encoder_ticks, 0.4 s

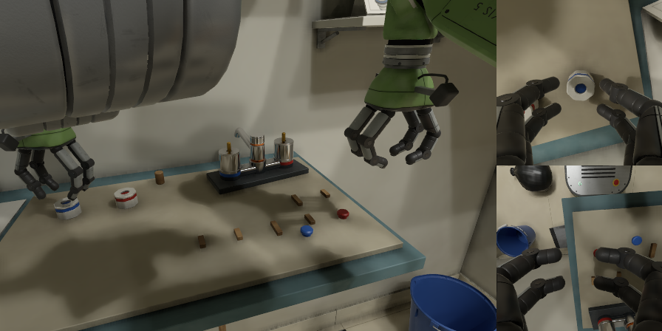R joints -13 -53 83 87 112 157 35, 344 -137 137, 0 0 -100, 0 100 0, 35, tips 19 -26 131, 18 25 131, -18 24 130, -18 -25 131. L joints 26 16 47 37 44 -124 -92, 549 420 71, 0 -1 -100, 34 94 -1, 47, tips 18 32 146, 18 -32 146, -18 -31 146, -18 32 146. Torso joints 790. Base. Camera -35 187 336, 89 -21 -41, -24 -97 -3
1902,1442,2988,3035,3323,3836,2444,35,19,-26,131,18,25,131,-18,24,130,-18,-25,131,2338,2229,2580,2467,2543,637,999,47,18,32,146,18,-32,146,-18,-31,146,-18,32,146,790,0,0,2048

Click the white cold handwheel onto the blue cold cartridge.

1902,1442,2989,3035,3323,3836,2444,35,19,-26,131,18,25,131,-18,24,130,-18,-25,131,2339,2235,2563,2468,2529,657,986,47,18,32,146,18,-32,146,-18,-31,146,-18,32,146,790,0,0,2048
